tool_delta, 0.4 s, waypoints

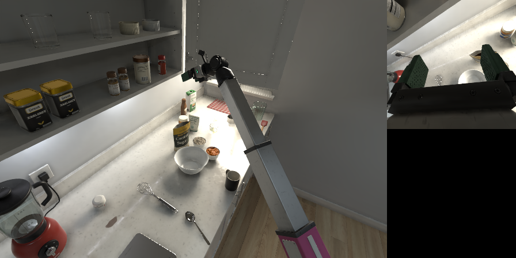R 0 367 1009, -72 54 44, 64 26 72, 94. Camera 941, 2 57 82, 100 -4 0

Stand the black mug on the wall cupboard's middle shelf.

R401520463506504552500
